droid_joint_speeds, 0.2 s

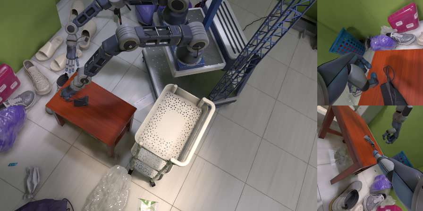R joints 30 103 62 48 -27 44 -87, 827 -95 374, 4 13 -99, 31 94 13, 24, tips 47 87 62, 22 120 82, 4 127 88, -14 121 82. L joints -2 76 -8 67 -12 0 25, 889 156 428, 0 0 -100, -99 -17 0, 8, tips 14 -25 90, 15 -54 91, 5 -37 62, -8 -34 55. Torso joints 257. Camera 794 878 1842, -25 -35 -90, -95 28 16

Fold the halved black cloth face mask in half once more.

[0.00, 0.00, 0.00, 0.00, 0.00, 0.00, 0.00, 0.70, 0.000, 0.000, 0.000, 0.000, 0.000, 0.000, 0.000, 0.000, 0.000, 0.000, 0.000, 0.000, -0.51, 0.04, -0.73, 0.09, 0.62, 0.15, 0.64, 0.90, 0.000, 0.000, 0.000, 0.000, 0.000, 0.000, 0.000, 0.000, 0.000, 0.000, 0.000, 0.000, 0.000]
